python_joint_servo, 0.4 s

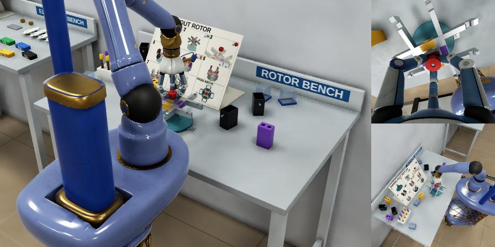R joints -72 35 -59 119 41 48 132, 417 162 125, 0 0 -100, -81 -59 -1, 30, tips 0 -23 146, 20 12 147, -20 12 147. Torso joints 594. Base. Camera -790 -745 943, 69 49 -53, 57 -82 -1
arm.servo_j([-1.249, 0.606, -1.022, 2.081, 0.712, 0.846, 2.310])
arm.gripper.move(0.030)
arm.move_thumb(0.000, -0.023, 0.146)
arm.move_index(0.020, 0.012, 0.147)
arm.move_middle(-0.020, 0.012, 0.147)
torso.move(0.594)
base.move(0.000, 0.000, 0.000)

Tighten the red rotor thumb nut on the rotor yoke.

arm.servo_j([-1.249, 0.609, -1.019, 2.081, 0.713, 0.844, 2.314])
arm.gripper.move(0.044)
arm.move_thumb(0.000, -0.029, 0.146)
arm.move_index(0.025, 0.015, 0.147)
arm.move_middle(-0.028, 0.015, 0.146)
